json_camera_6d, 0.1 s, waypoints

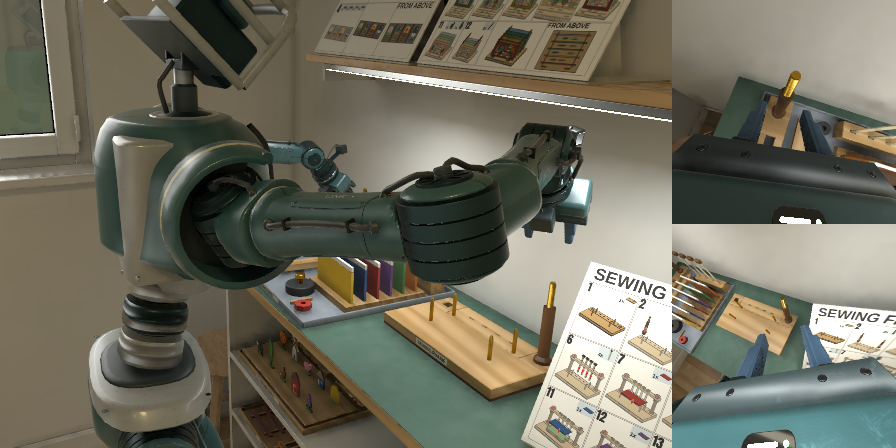R 319 12 954, 30 49 81, 89 15 -42, 47. L 49 -56 1750, 56 58 59, 56 26 -78, 47. Base. Camera 615, 2 -95 -30
{"right": {"position": [0.319, 0.012, 0.954], "rotation": [0.331, -0.856, 0.396, 0.893, 0.149, -0.424], "gripper": 0.047}, "left": {"position": [0.049, -0.056, 1.750], "rotation": [0.608, -0.772, 0.185, 0.564, 0.256, -0.785], "gripper": 0.047}, "base": [0.000, 0.000, 0.000]}

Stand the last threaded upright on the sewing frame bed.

{"right": {"position": [0.319, 0.012, 0.954], "rotation": [0.334, -0.856, 0.395, 0.891, 0.150, -0.429], "gripper": 0.047}, "left": {"position": [0.051, -0.054, 1.751], "rotation": [0.609, -0.771, 0.185, 0.564, 0.258, -0.785], "gripper": 0.047}, "base": [0.000, 0.000, 0.000]}
